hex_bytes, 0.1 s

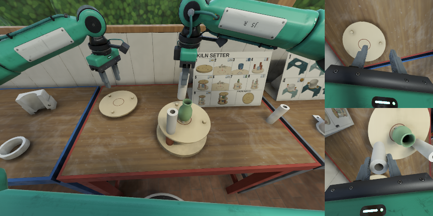R 84 260 400, 1 100 0, -14 0 -99, 36. L -209 293 431, 0 100 0, -41 0 -91, 50. Base. Camera 1346, 0 73 68, 100 0 0

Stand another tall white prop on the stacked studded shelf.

7DA80282C800800800FFF8008008008008008008A9800800800
